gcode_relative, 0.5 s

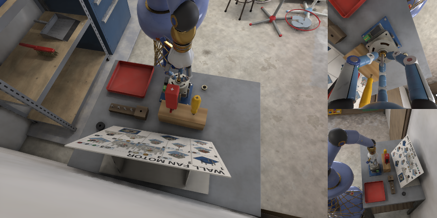R 425 157 140, 2 -2 -100, -44 90 -3, 23, tips 0 -20 147, 17 10 146, -16 10 147. Base. Camera 830 219 688, -41 -14 -90, -23 97 -5

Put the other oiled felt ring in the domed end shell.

G91 G1 X8.0 Y17.3 Z-2.6 A0.0 B0.0 C1.0 S34.6
M100 (thumb) 0.0 -5.9 -1.0
M100 (index) 5.9 2.9 0.0
M100 (middle) -6.1 2.8 -1.0
